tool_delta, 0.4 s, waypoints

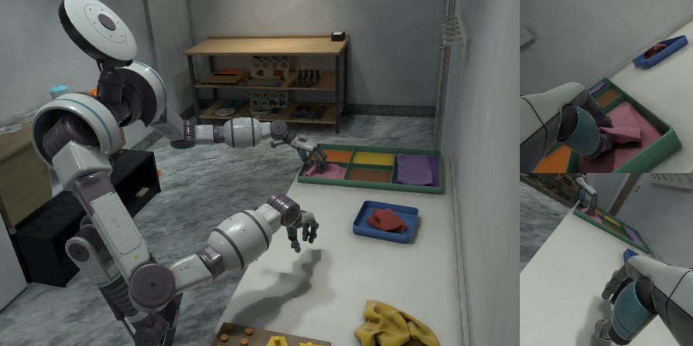R 76 956 1339, 5 100 7, 59 -8 80, 41, tips 21 27 153, 30 88 155, 6 88 155. L 191 988 1963, 35 92 -16, -84 38 38, 0, tips 19 -50 152, 32 -68 156, 6 -74 153. Base. Camera 1024, -3 45 89, 100 7 0

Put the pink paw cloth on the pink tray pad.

R500500500500500500501t500501500i500500500m500500500 L501500497489500500512t502508502i498495499m500500501 B500500500
